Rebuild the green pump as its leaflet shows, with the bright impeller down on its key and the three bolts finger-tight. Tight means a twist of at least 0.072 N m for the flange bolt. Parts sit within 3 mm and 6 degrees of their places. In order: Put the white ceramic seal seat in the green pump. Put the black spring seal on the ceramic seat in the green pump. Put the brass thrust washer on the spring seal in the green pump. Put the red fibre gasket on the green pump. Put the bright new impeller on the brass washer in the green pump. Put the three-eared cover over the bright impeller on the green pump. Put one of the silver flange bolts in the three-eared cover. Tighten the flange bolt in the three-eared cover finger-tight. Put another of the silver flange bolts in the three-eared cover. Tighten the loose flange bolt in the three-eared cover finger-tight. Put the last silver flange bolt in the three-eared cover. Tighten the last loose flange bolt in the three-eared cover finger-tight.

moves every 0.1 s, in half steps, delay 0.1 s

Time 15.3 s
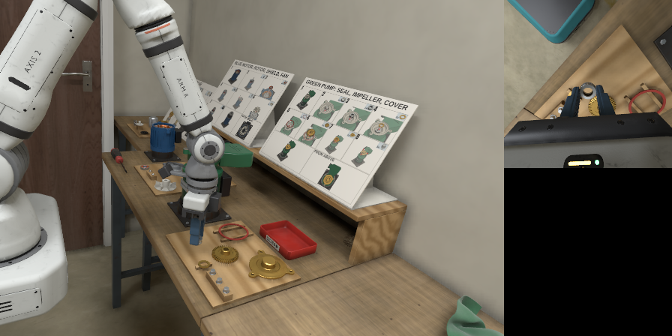C521 R484610427501600500514500599027e430476405

R495376555
R495384569
R492394585
R491404597
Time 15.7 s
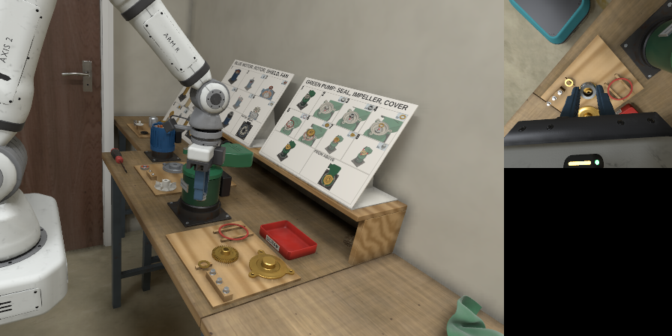C521 R483589436501600500514500599027e418472403

R488418610
R489432620
R488448626500500500500
R488464628
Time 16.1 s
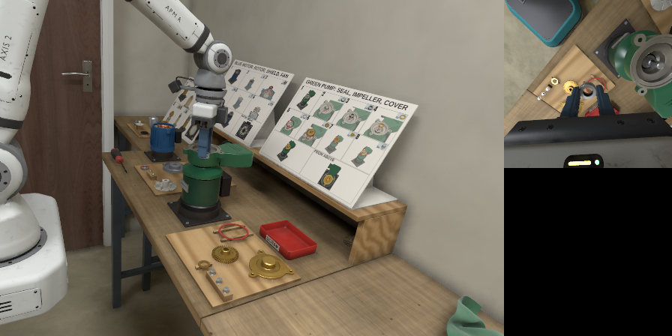C521 R481571457500600500514500599027e414472407

R489486620
R490504603
R495520569
R496524539
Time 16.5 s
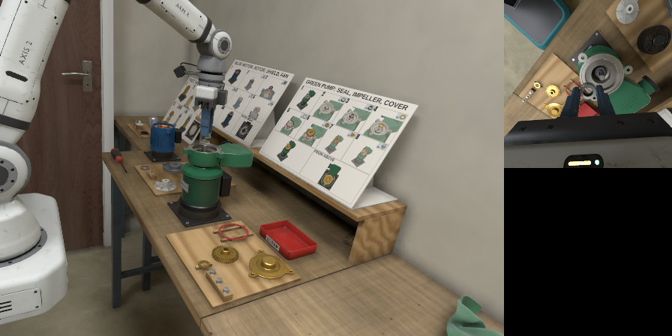C521 R478568482500600499514501599027e420476420

R499518514
hold
hold
hold
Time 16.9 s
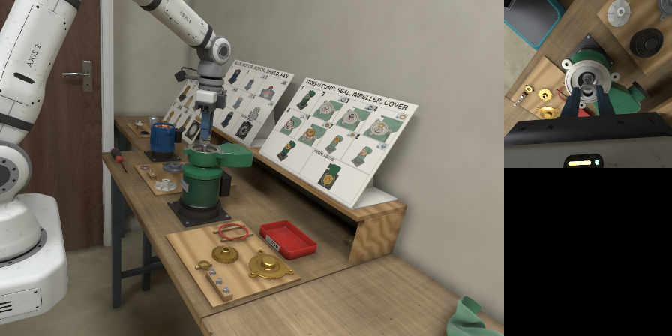C521 R478570486500600500514500599027e421477421

R500508498
R500518500
R500526500
R500530500
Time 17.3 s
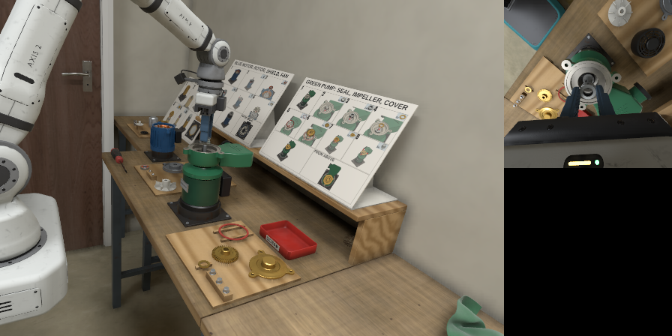C521 R478573486500600500514500599027e421477422

R498530498
R498528500
R500522500
R500518500
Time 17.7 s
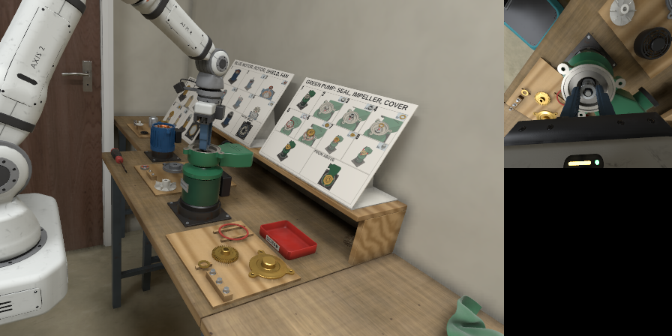C521 R477579486500600500514500599027e423478424

R500512500
R500506500500500500515
R500502500500500500508
hold
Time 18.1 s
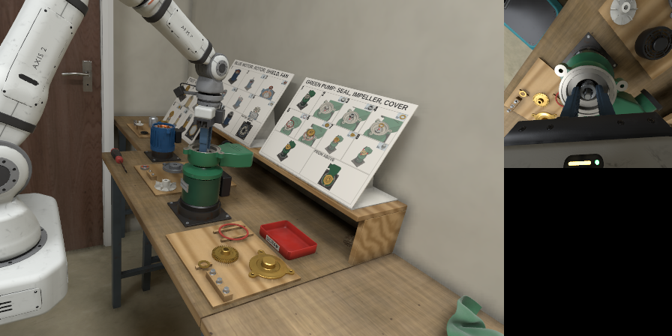C521 R478581486500600500514500599031e423479424

R500500500500502500500
R500500500
hold
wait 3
R500484500
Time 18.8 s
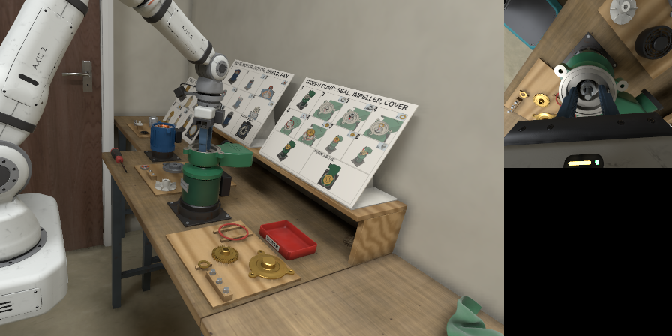C521 R478581486500600500515500599035e423479424

R500464498500498500500
R501440486500492500500
R505432469500484500503
R512446435500474500500
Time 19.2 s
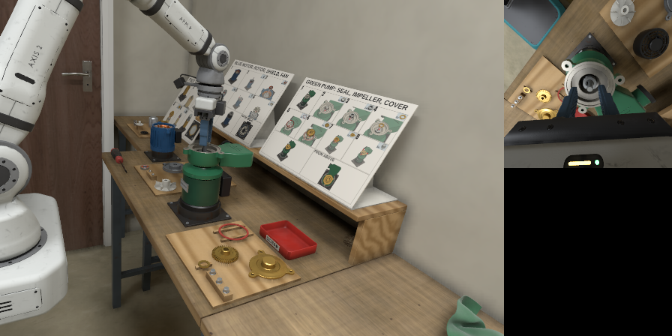C521 R478573484500600500512500599035e422477422

R519476402500468502500
R521510379500460502500
R522532375500456500500
R520550377498450500500
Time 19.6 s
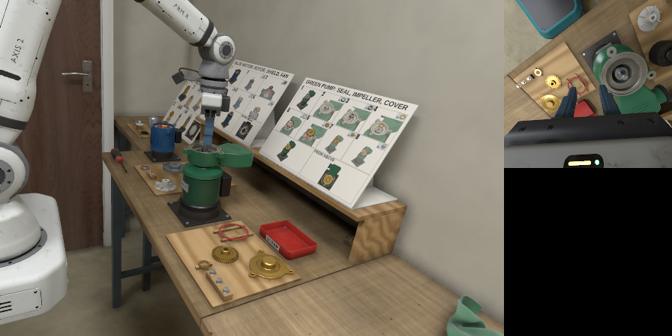C521 R482571461500600501484499599038e416472409

R519560382498448500500
R519572388498446500500
R518580392500446500500
R518588398500444500500
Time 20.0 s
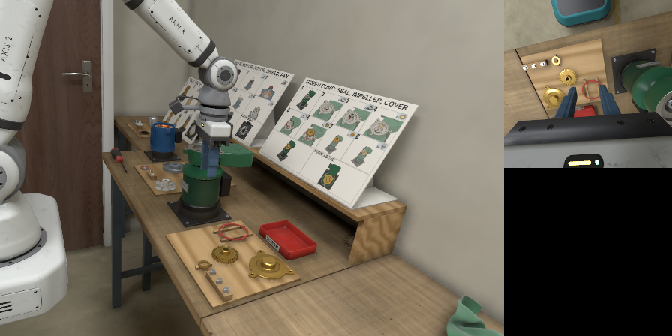C521 R486584438500600500449500586038e419472404

R517596406500446500500
R514604416498448500500
R511610429498450500500
R509606447500454500500
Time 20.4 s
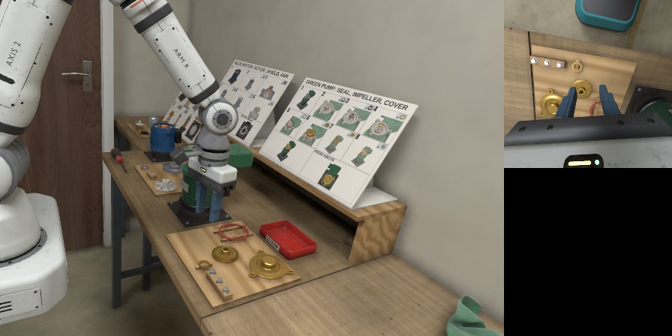C521 R489604421500600500422500562038e431476402

R507594465500460500500
R504570484500466500500
R501548492500474498500
R500524498500484498500
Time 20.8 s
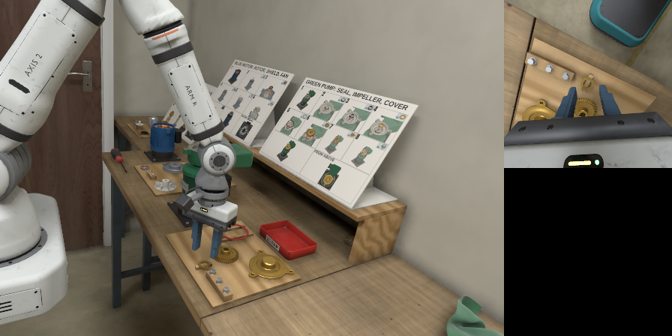C521 R490619417499600500410499543038e442481403

hold
hold
hold
R500502500
R500506502
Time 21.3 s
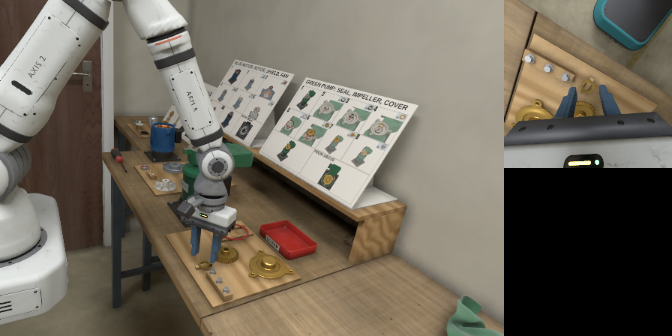C521 R490621416500600500408500539038e444483404

R500510502
R502510502
R502510500
R500510500
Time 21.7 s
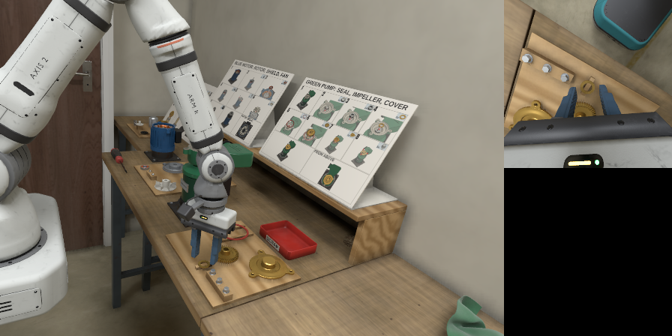C521 R491622417500600500408500539038e446484404

R500510500
R500510500
R500510500
R498510500
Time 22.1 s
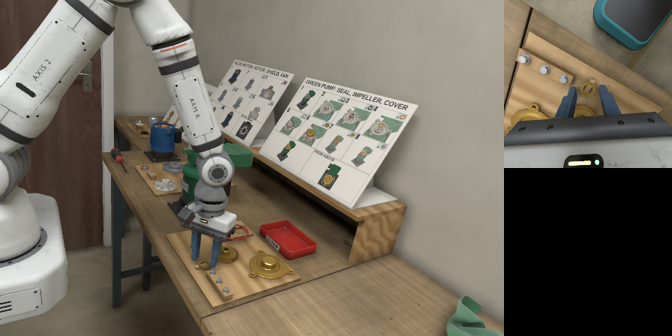C521 R491625417500600500408500539038e447485405

R498508500500500500482
R500504500
R500500500500502500500
hold
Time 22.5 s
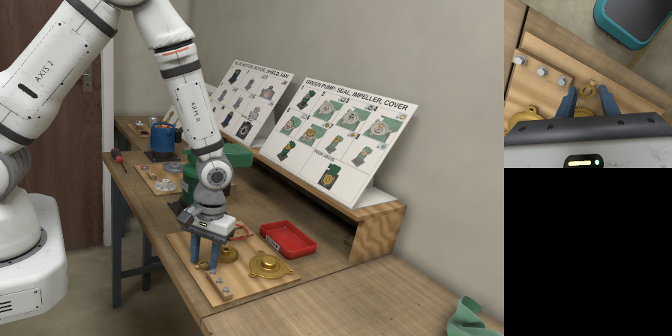C521 R490626417500600500408500539034e448486405

hold
R500500500
R500500500500500500493
R500500500500500500504
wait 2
R500484500
R500466502
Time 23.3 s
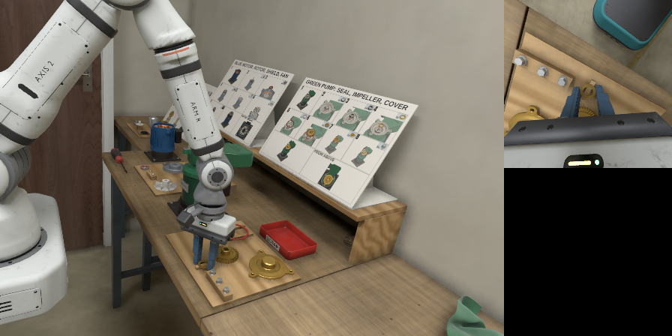C521 R491626417500600500408500540026e448486405

R499438508
R496416518
R493398535
R489392551
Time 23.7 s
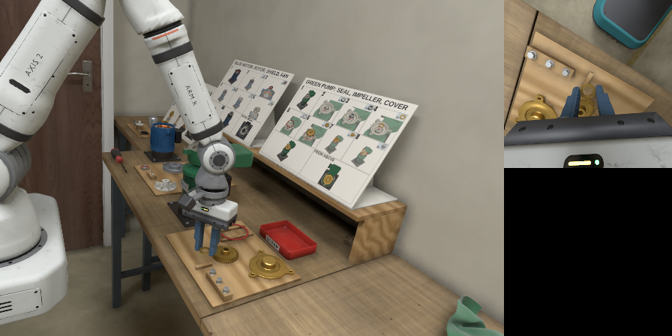C521 R490615418500600500408500540026e439480404

R489396569
R488400580
R484408588
R483416594
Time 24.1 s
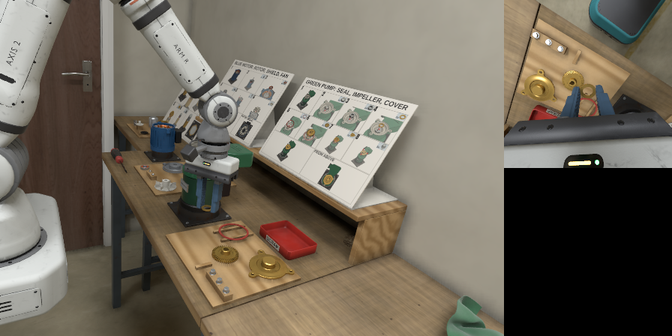C521 R488594431500600500408500540026e424474404

R483424600
R482428604
R482434610500500500500
R481442612
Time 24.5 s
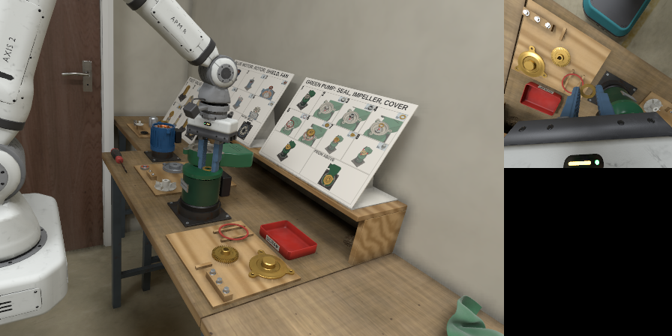C521 R484576453500600500408500540026e417472408

R481456616
R479468617
R482490604
R484512584
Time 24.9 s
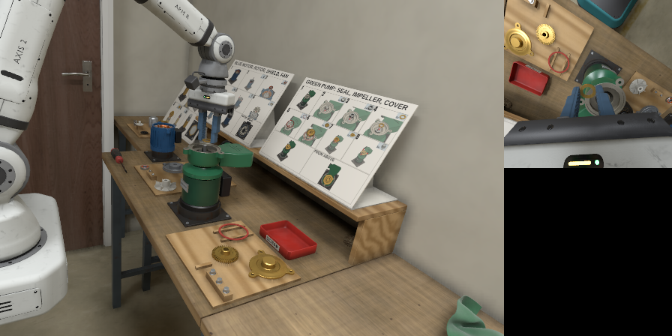C521 R480568473500600499408500540026e418474414

R491528551
R496530524
R501520506
R500508500
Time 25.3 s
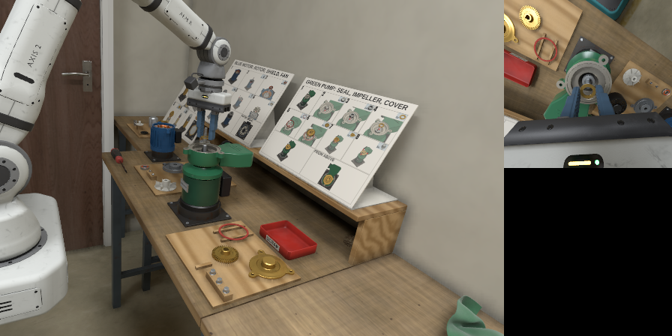C521 R478572486500600500408500540026e421477422

hold
hold
hold
R500506500
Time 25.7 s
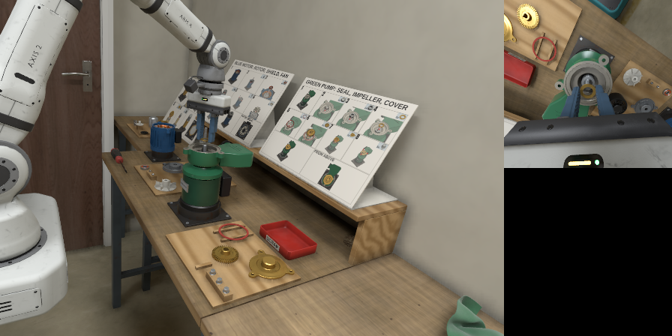C521 R478573486500600500408500540026e421477422

R500512500
R500520500
R500522500
R500524500
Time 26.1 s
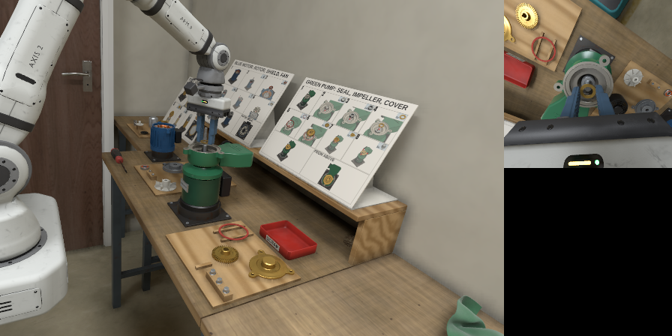C521 R478575486500600500408500540026e422478423

R500522500
R500518500
R500512500
R498508500
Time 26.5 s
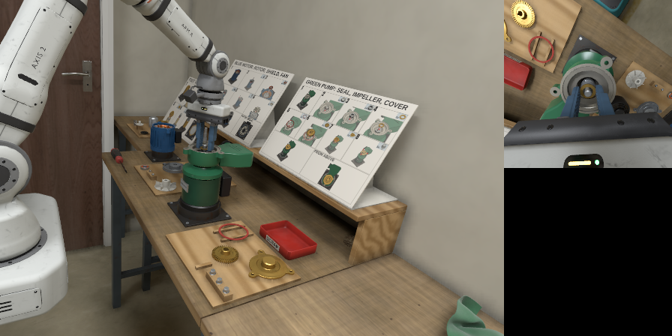C521 R478580486500600500408500540026e423478424

R500504500500500500515
R500502500500500500508
hold
hold
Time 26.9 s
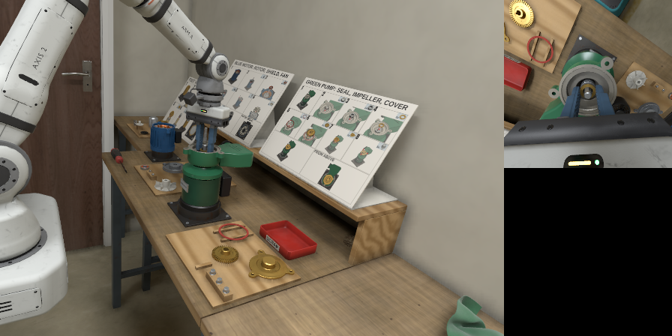C521 R478581486500600500408500540030e423479424

hold
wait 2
R500482500
R500462498500502500500
R505430493500504500500
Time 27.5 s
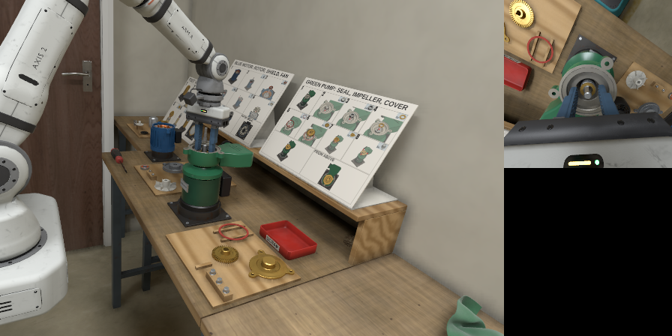C521 R478580486500600500408500540034e423478424

R515408485500508500540
R533396465500512500540
R551404443500516500540
R569442425500518500540
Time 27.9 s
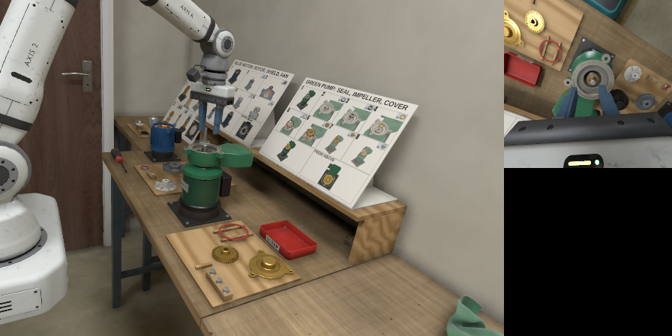C521 R482561481500600500411500546045e420475416

R578488416498520500540
R573544421498522500539
R564584432500524500500
R547614447500524500500
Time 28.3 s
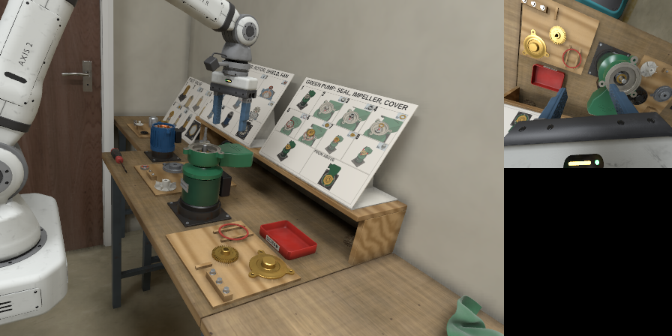C521 R497561465500600500418500558081e426476413

R536626460498524498500
R525632471498524498500
R518634478500524498500
R513636485500524500500
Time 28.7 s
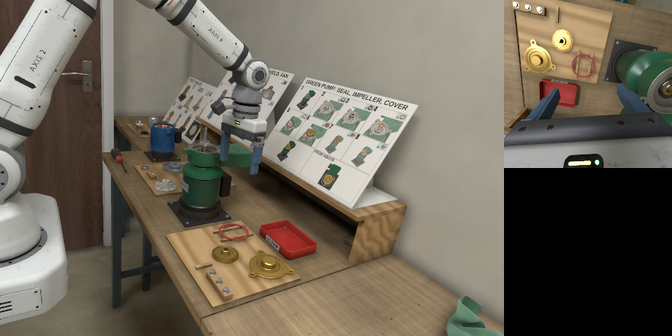C521 R503583458500600500428500569097e434480416

R507632489500522500500
R503620494500520498500
R502602496500518498500
R502574498502516498500
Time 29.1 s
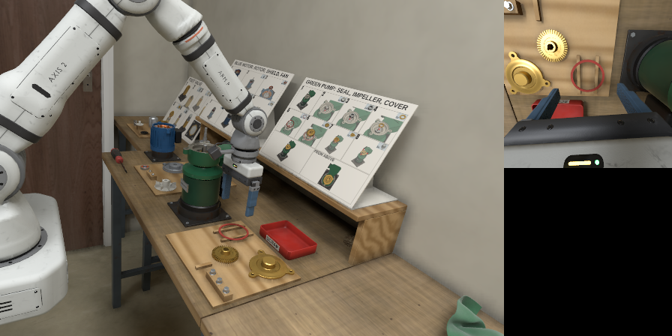C521 R505609456500600499440500580097e446488421

R500548500502512500500
R500522500
R500506500500502500500
R500500500
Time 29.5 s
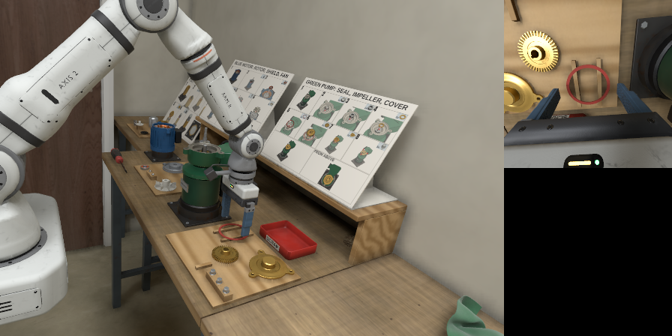C521 R506621456500600500447500585097e452494424

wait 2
R500500500
R500504500
R500508500
R500510500
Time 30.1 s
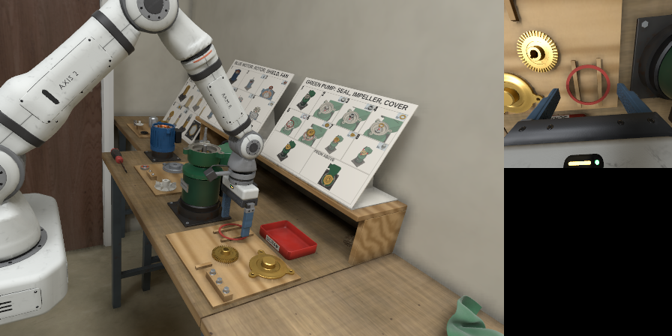C521 R506621456500600500447500585097e452494424

R500510500
R500510500
R500510500
R500510500
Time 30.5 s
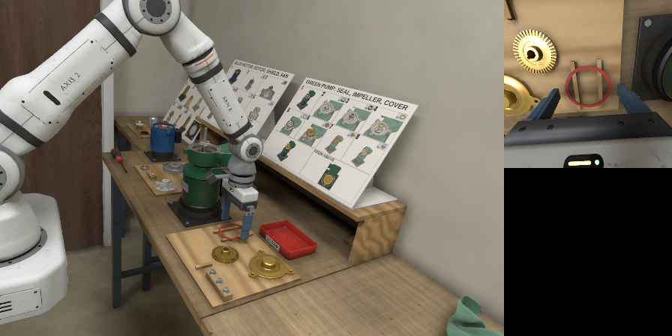C521 R506623456500600500447500585097e453495425

R500510500
R500510500
R500508500500500500480
hold
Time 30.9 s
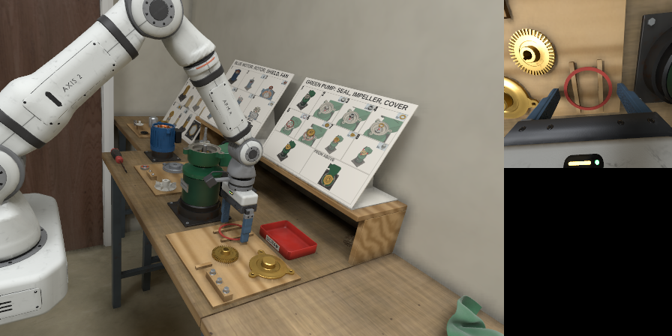C521 R506625456500600500447500585097e454496425

R500500500500502500500
hold
hold
hold
